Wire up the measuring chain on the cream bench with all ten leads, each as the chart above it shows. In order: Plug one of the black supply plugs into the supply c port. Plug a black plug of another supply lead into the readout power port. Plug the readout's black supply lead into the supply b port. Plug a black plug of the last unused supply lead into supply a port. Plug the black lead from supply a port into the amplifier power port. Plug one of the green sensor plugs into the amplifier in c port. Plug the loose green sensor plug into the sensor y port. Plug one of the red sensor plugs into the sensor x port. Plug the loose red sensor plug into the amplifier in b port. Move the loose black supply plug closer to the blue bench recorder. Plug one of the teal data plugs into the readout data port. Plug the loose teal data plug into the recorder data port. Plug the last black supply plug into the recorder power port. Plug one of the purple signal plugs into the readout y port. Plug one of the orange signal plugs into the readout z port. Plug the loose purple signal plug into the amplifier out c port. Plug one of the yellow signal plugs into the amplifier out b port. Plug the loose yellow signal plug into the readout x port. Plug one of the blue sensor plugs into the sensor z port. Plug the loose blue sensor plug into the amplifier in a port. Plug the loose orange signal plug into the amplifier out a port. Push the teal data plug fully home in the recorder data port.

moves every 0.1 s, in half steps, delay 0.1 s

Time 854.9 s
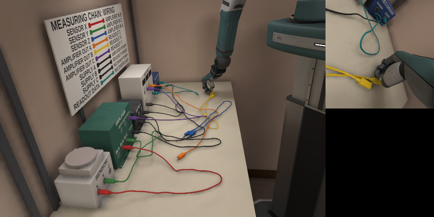C526 R554637571517598512441500581000t514550618i523554623m507557623e575502516

Rt502494504i500503501m500500501
Rt503514495i499494498m499493497
Rt504527487i498489495m499488493
Rt503521489i498490496m499491495
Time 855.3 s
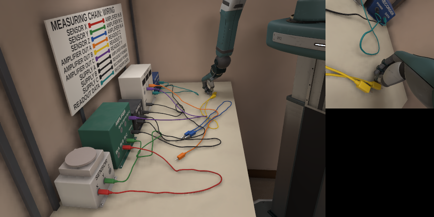C526 R554637571517598512441500581000t516548620i523555624m506553623e575502516

Rt502508496i499497498m500498498
Rt500488502i501507501m500509502
Rt499476504i501513502m500515503
Rt499477504
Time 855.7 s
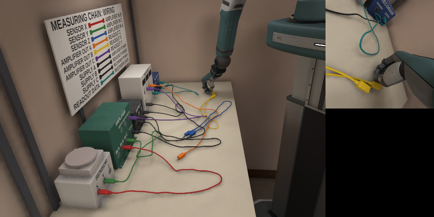C526 R554637571517598512441500581007t516539622i523561624m506561624e575502516

Ri501510501
Ri501507501
Rt500499500
R504504502i500504501
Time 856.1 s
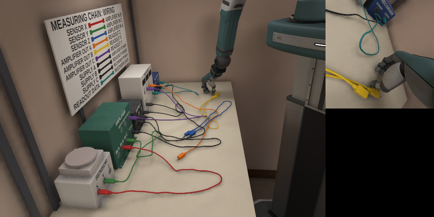C526 R554637571517598512441500581028t515525624i524568625m506568625e575502516

R518504513500504500500
R529504522500506500500
R524504515
R513504506498502499500
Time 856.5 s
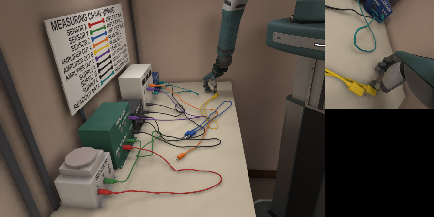C526 R557637574517598512444500583029t515526624i524570626m506568625e578502517

hold
Rt500506500i500493500m500493500
Rt500511500i500487500m500489500
Rt500503501i500494500m500498500
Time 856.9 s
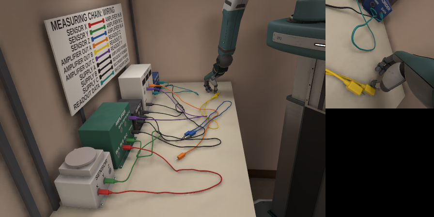C526 R557637575517598512444500583018t515531624i524565626m506562625e578502517

Rt501510498i499493498m500496498
Rt502523491i498488495m500489495
Rt504534484i497482493m499482492
Rt504526485i498486494m499486493
